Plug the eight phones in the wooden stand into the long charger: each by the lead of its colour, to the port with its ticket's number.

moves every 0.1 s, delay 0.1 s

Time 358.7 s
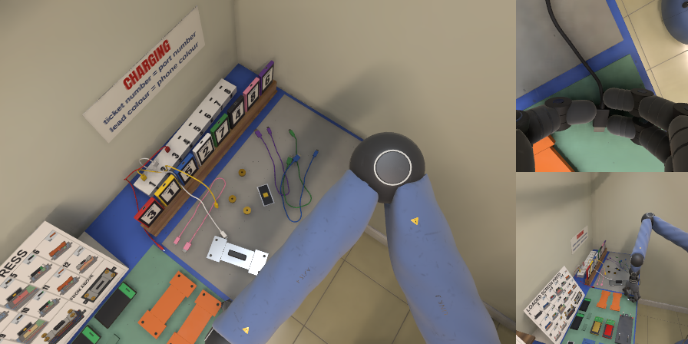C569 R486763233500600500538500407008t500483658i515510660m485516660e556632302

R501485499
R501482499
R501480499
R501484499
R501491499
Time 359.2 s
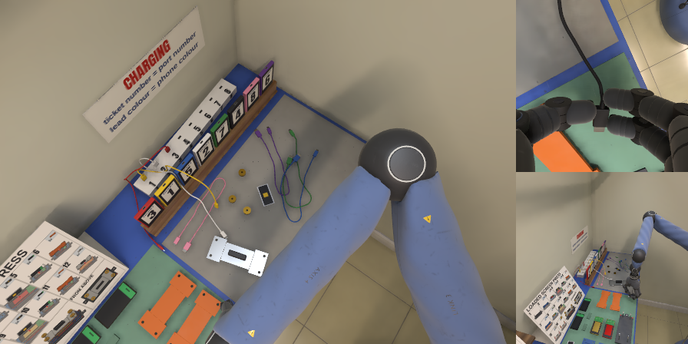C569 R486755232500600500538500407008t500483658i515510660m485516660e559629302

hold
hold
hold
hold
R502494501500499500500t500506497i500494497m500494497
R504489504500498500500t500507497i500493497e509491500
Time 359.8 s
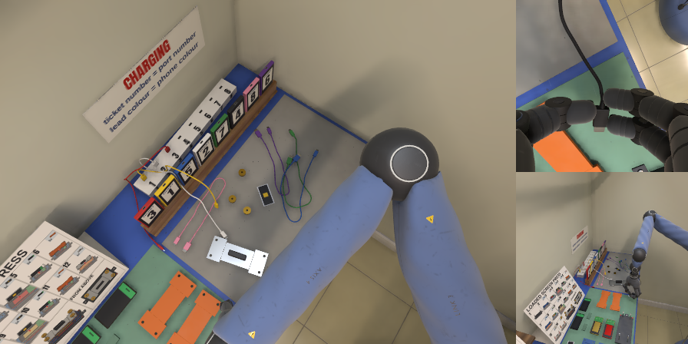C569 R486755233500600500538500407008t500483658i515510660m485516660e559628302

R507480507500497501500e516479498
R509471510501496501500m500494497e523476499
R511466512500495500500t500504498i500495497m500495498e526465493
R513463515500494499500t500505498e530462491
R513460518500493499500t500506498i500494497m500494498e534469494
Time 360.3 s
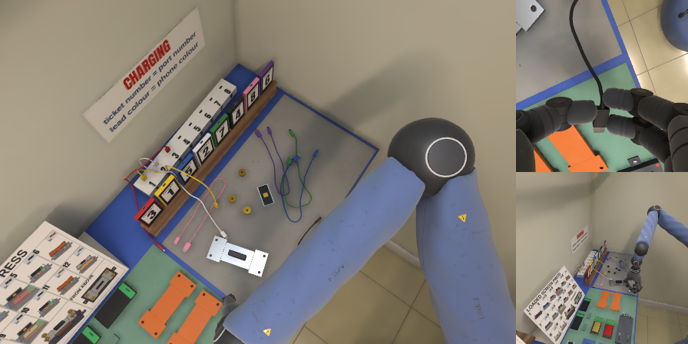C569 R490742238500600500545500411007t500483658i515510661m485516660e572611299

R514460519500492499500t500507497i500493496m500493497e537477497
R515459522500491499500e538477495
R518456527500489499500e542474492
R520453531499488498500
R522453533499486498500
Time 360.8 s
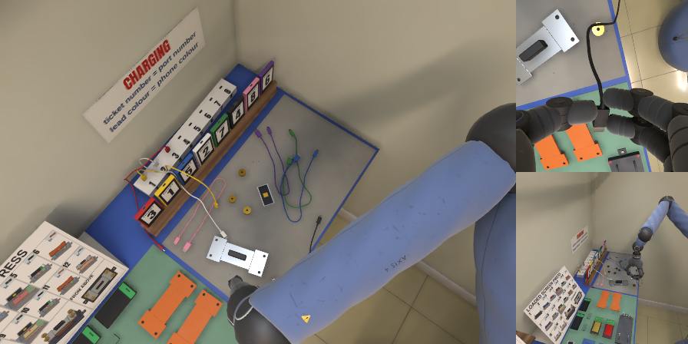C569 R498720251500600499560499420007t500484658i515510661m485516660e595597295

R522453535499485498500
R523453536499485497500
R523452537499485497500
R522453536499484498500
R522452537499483499500
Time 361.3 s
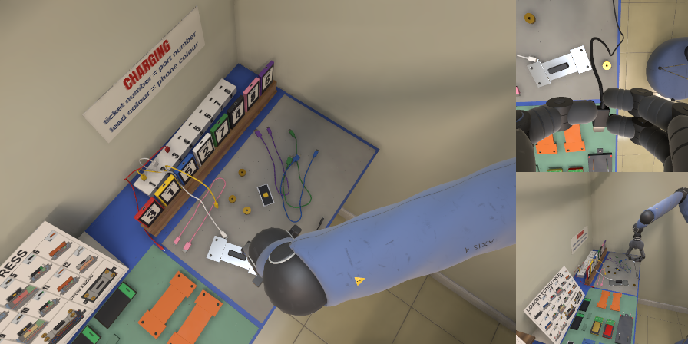C569 R511695270504600496579494439007t500484658i515510661m485516660e617583284

R522453536500482500500
R523453537501481501500
R523453538502479502500
R523453539503476504500e521474468
R523454538504474505500e523482474
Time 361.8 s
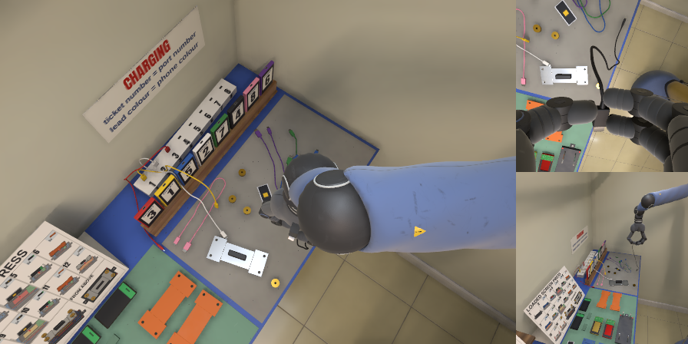C569 R522670291502600497596497472005t500485657i515510661m485514660e631569268

R523455537506473505500e525498490
R522456538507474505500e524511503
R519459539507474505500e519512506
R513465537507475504500e510508505
R504471534507476502500e500503504
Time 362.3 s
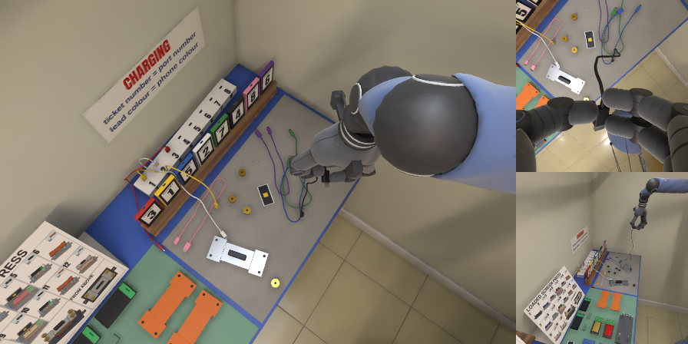C569 R533647312491599505598508521005t500485657i515509660m485514660e644571265

R495478533507477502500
R488485533507479502500
R484491533507480501500
R481493532507480501500
R480495531507481501500
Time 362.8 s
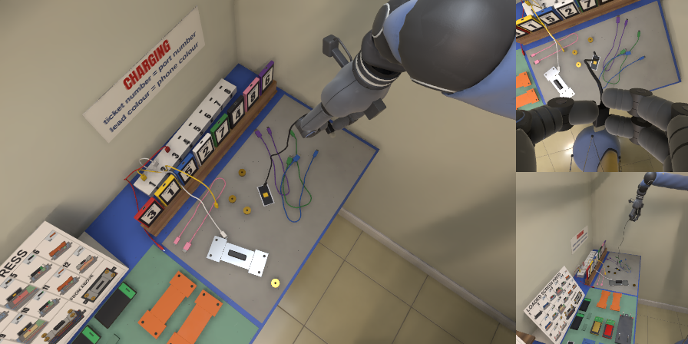C569 R529638331484598511581507559004t500485657i515509660m485514660e638569266

R481495529507483502500
R483495525507485502500
R487496519506488501500
R492498512504492500500
R495498506503495501500
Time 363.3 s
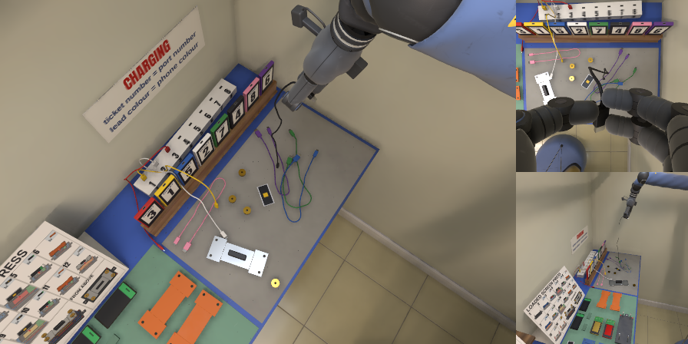C569 R521636345479597515561501579004t500485657i515509660m485515660e630568267

hold
hold
hold
R500499499
hold
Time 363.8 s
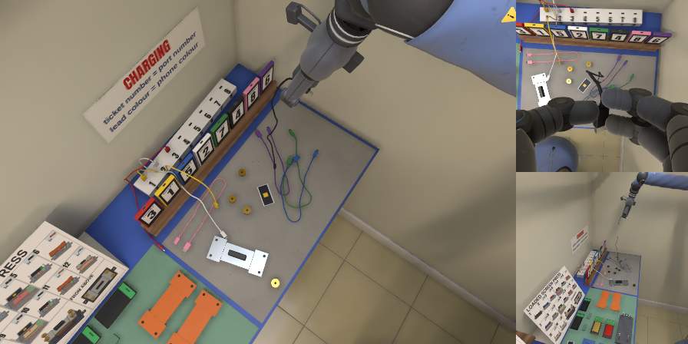C569 R520636347478596517559500581004t500485657i515508660m485515660e630568268

R499499498
R499499498
hold
hold
hold
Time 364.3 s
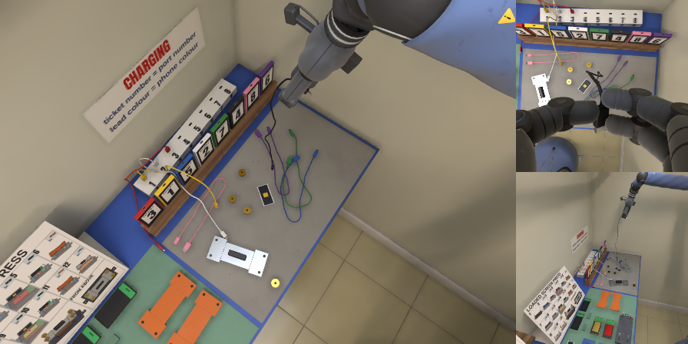C569 R519636347478596517559500581004t500485657i515508660m485515660e630568268

hold
hold
hold
hold
hold
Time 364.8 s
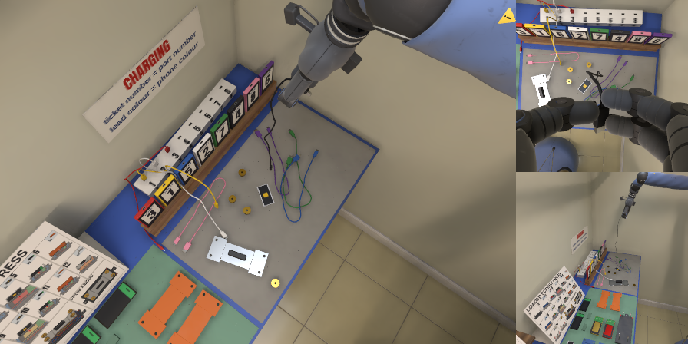C569 R519636347478596517559500581004t500485657i515508660m485515660e630568268

hold
hold
hold
hold
hold
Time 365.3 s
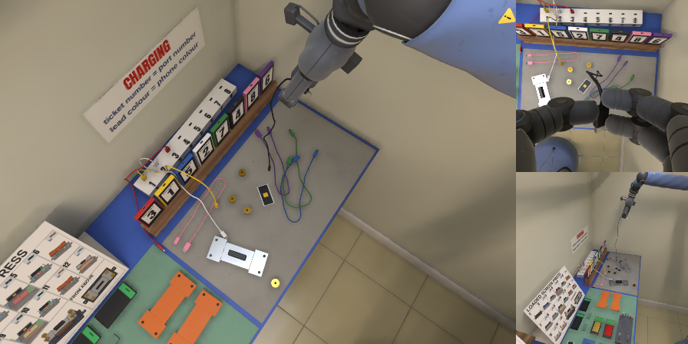C569 R519636347478596517559500581004t500485657i515508660m485515660e630568268

hold
hold
hold
hold
hold
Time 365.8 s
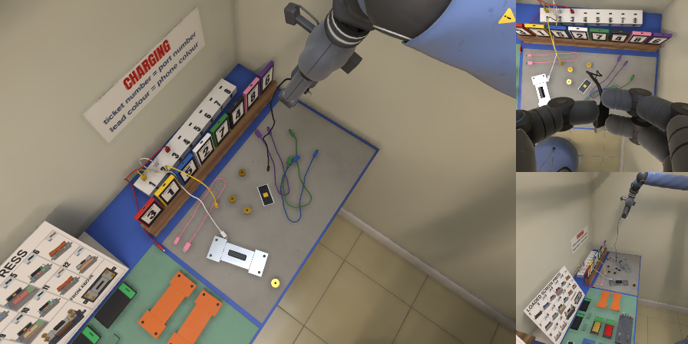C569 R519636347478596517559500581004t500485657i515508660m485515660e630568268

hold
hold
hold
hold
R507499500499505501500
R514500502497512502500
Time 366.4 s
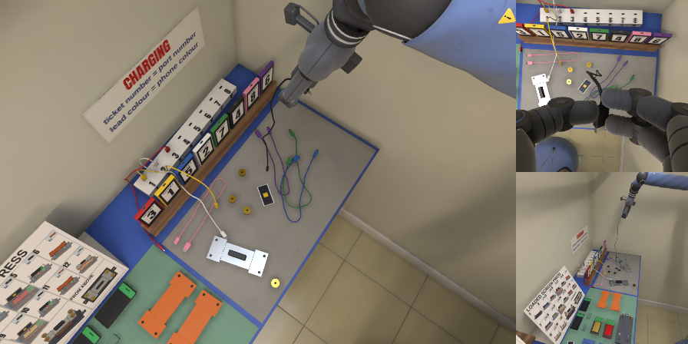C569 R520636347478596517561500579004t500485657i515508660m485515660e631569268

R525502506495521505500
R535504509494529506500
R546505512492537508500
R552506514490544509500e537522506
R554506515489546510500e537518500
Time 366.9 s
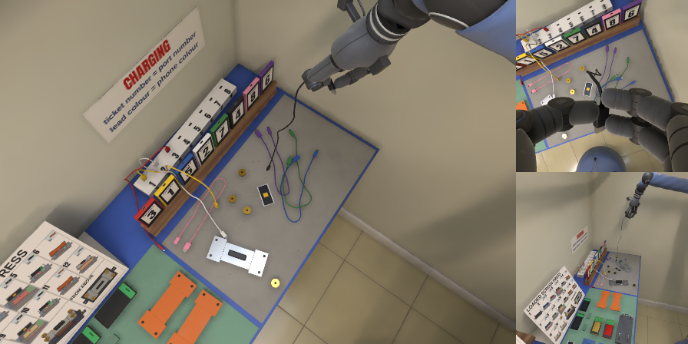C569 R540639353475595518593519531004t500485657i515508660m485515660e649578271

R552505514489545510500e534519500
R549507512490543509500e532524504
R546510511490540507500e528527507
R539514507491532504500e520524509
R530518502492522501500
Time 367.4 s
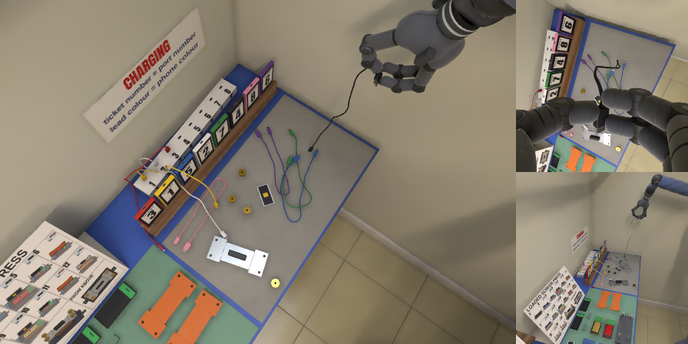C569 R566645359473595519584532456004t500485657i515508660m485515660e668590271

R520523496494512497500
R512526491495505494500
R506528487495501493500
R502529484495499493500e489496504
R496529478496499493500e488492502
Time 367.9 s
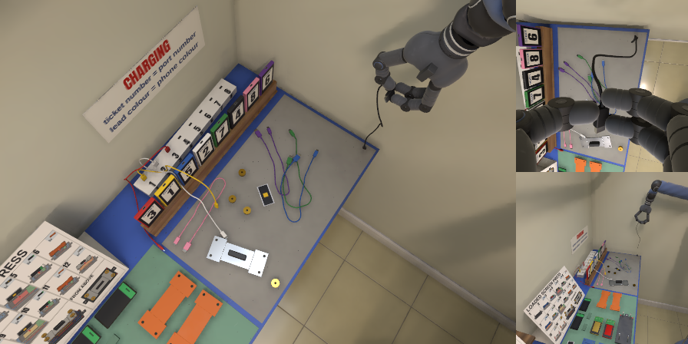C569 R573660355483598512580521444004t500485657i515508660m485515660e669593272

R489527471496500494500e486491501
R480526465496500495500e484491502
R474527461497501495500e481488502
R472528461497502496500e480491505
R473531461496501497500e479491505
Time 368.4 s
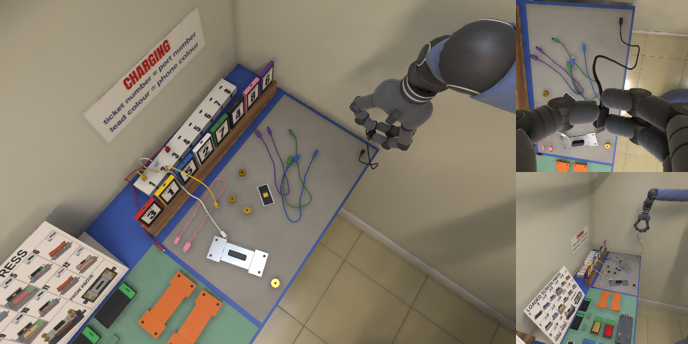C569 R563675337493600506581509442003t500485657i515508660m485515660e662586271

R474533463497501497500e479493506
R475535464498501498500e481503513
R475538466498501499500e484516521
R477539469498502499500
R477540469498502499500
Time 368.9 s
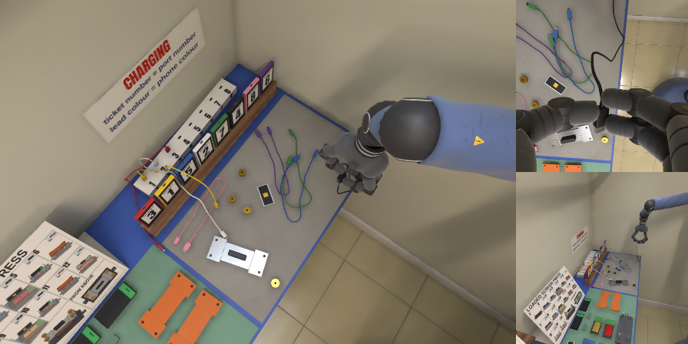C569 R550696319498600502580503439003t500486657i515508660m485515660e653588278

R477541469498501499500
R479541471499501499500
R481542474499502499500
R483542477499503500500
R484544479499504501500
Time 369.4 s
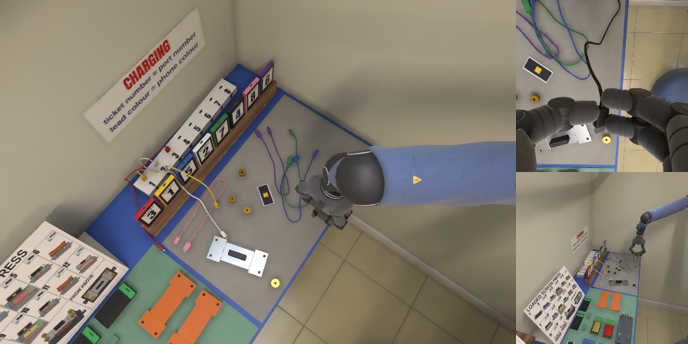C569 R539719305501600500577499436003t500485657i515508660m485515660e642599290

R485543480500503501500
R485542481500503500500
R486540483500504500500e476527520
R487539484501504501500
R489536487501503501500
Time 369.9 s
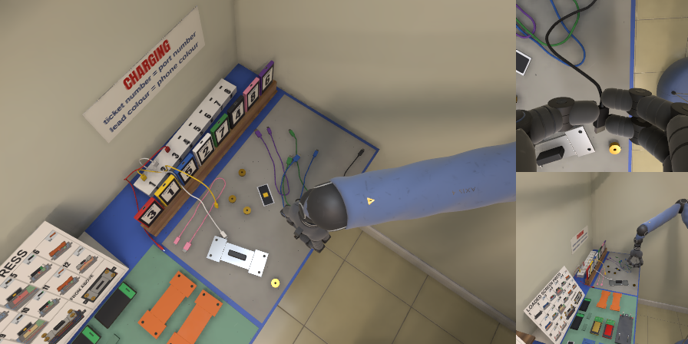C569 R531743295500600500573500431003t500486657i515508660m485515660e630612300

R491533489500503500500
R492530491
R494527493500502501500
R495522494
R496518494501501501500
